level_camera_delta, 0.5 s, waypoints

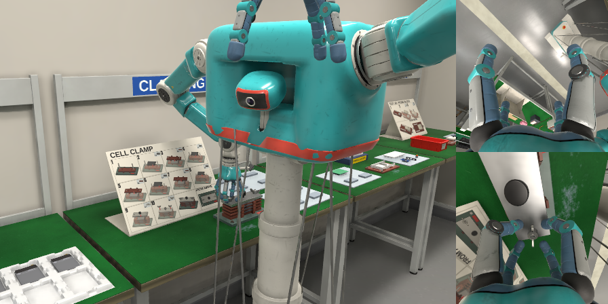R 15 524 1341, 0 100 0, -32 0 -95, 42, tips 0 -27 123, 28 0 123, 0 28 123, -28 0 123. L 62 -1 457, 0 100 0, -67 0 75, 126, tips 0 73 123, 73 0 123, 0 -73 123, -73 0 123. Base. Camera 614, 0 25 97, 100 -2 0

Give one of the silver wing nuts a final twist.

R500500500500500500486t500508500i493500500m500493500r509500500 L500500500 B500500500
